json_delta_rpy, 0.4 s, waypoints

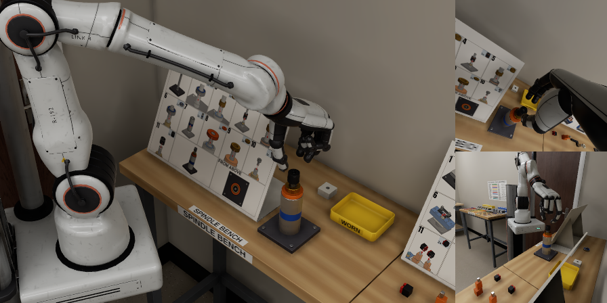R 516 -8 226, 3 1 -100, 93 36 3, 41, tips 21 35 176, 33 98 178, 9 98 178, -14 57 94, -30 56 85. Base. Camera 23 -1036 1078, 25 76 -60, 95 -31 1

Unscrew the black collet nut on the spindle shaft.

{"arm": {"position": {"x": 0.4, "y": 0.0, "z": -7.7}, "rotation": {"roll": 0.5, "pitch": -0.3, "yaw": 7.2}, "thumb": {"thumb_x": 0.1, "thumb_y": 0.6, "thumb_z": 0.6}, "index": {"index_x": 0.0, "index_y": 0.2, "index_z": 0.0}, "middle": {"middle_x": 0.0, "middle_y": 0.2, "middle_z": 0.1}, "ring": {"ring_x": -0.1, "ring_y": 0.1, "ring_z": 0.1}, "little": {"little_x": 0.0, "little_y": 0.3, "little_z": 0.3}}, "base": {"forward": 0.1, "left": 0.2, "turn_left": 0.0}}
